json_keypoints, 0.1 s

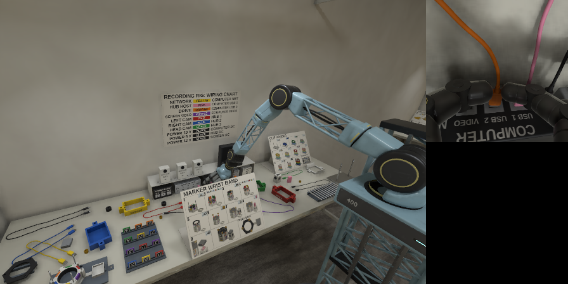R 279 -798 823, 19 -36 -91, 98 8 17, 8, tips 0 -17 158, 30 94 176, 0 15 161, -30 95 177. Base. Camera 896 219 1636, -44 -81 -39, -88 46 5
{"arm": {"points": [256.5, -755.4, 932.3, 265.4, -799.2, 820.1, 293.1, -797.1, 825.0], "thumb": [0.0, -16.9, 158.4], "index": [30.3, 94.4, 176.1], "middle": [0.0, 14.5, 160.6], "ring": [-30.3, 94.6, 176.5]}, "base": [0.0, 0.0, 0.000]}

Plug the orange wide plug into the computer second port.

{"arm": {"points": [256.6, -761.7, 933.0, 269.8, -805.5, 821.6, 289.5, -803.8, 825.1], "thumb": [0.0, -3.1, 149.6], "index": [30.3, 94.5, 176.0], "middle": [0.0, -6.8, 147.3], "ring": [-30.3, 94.5, 176.6]}, "base": [-0.1, -0.1, 0.000]}
